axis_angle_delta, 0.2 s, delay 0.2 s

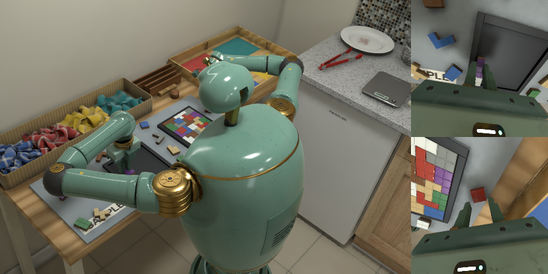R 492 -391 47, 0 0 -100, 62 -79 0, 39. L 441 127 58, 0 0 -100, 0 -100 0, 15. Base. Camera -439 812 1215, 46 -59 -67, -73 -67 9

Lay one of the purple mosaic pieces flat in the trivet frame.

right position: 0.0 0.0 0.0
left position: 0.0 0.1 -0.6; rotation: 0.30 0.95 -0.01 0.1; gripper: 1.2
base: 0.0 0.0 0.0
